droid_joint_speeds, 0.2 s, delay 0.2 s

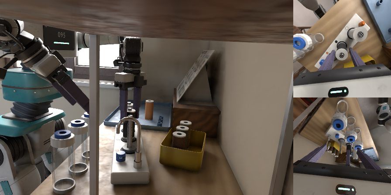R joints 109 97 -105 130 106 -57 -24, 396 -274 219, 39 51 -76, -79 61 0, 128. L joints 96 -1 -102 72 -80 81 -130, 469 -58 131, 0 0 -100, 37 93 0, 60. Torso joints 381. Base. Camera 707 -806 381, -23 95 -21, 97 24 5

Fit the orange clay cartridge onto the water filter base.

[0.01, 0.00, 0.01, 0.00, 0.01, -0.01, 0.01, 0.00, 0.27, 0.02, 0.14, -0.03, 0.22, 0.23, -0.05, 0.53, -0.004, 0.000, 0.000, 0.00]
